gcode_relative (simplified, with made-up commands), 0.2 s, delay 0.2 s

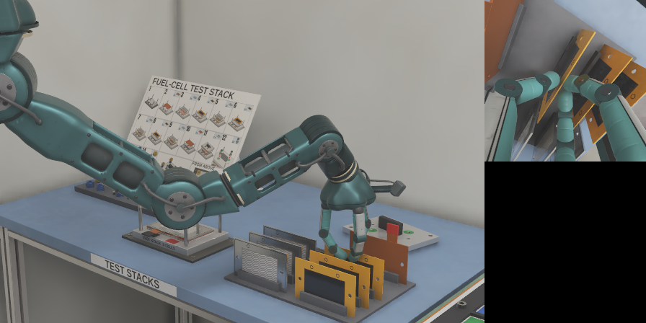R 646 -191 79, 6 -9 -99, -95 -32 -2, 9, tips 0 -17 153, 5 3 153, -13 8 152. Base. Camera -216 -1256 641, 49 83 -27, 86 -51 0

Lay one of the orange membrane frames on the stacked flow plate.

G91 G1 X0.0 Y0.0 Z0.0 A0.0 B0.0 C0.0 S5.0
M100 (thumb) 0.0 -6.1 2.7
M100 (index) 6.2 3.9 3.3
M100 (middle) -3.3 1.9 2.4
